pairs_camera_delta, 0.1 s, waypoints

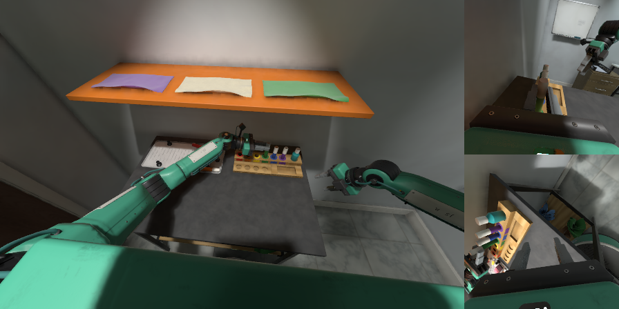R 385 118 658, -31 28 91, 55 83 -7, 50. L 171 -39 769, 99 12 12, -1 75 -66, 19. Base. Head 6 49. Camera 669, 0 -66 -75

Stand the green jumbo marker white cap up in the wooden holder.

R: position x=+0 y=+0 z=+0 | L: position x=+1 y=+3 z=+4 rotation rx=+0.1 ry=-0.2 rz=-0.1 grip=-7 | base forward=+0 left=-1 turn_left=+0.0 | head pan=-0.3 tilt=-0.4
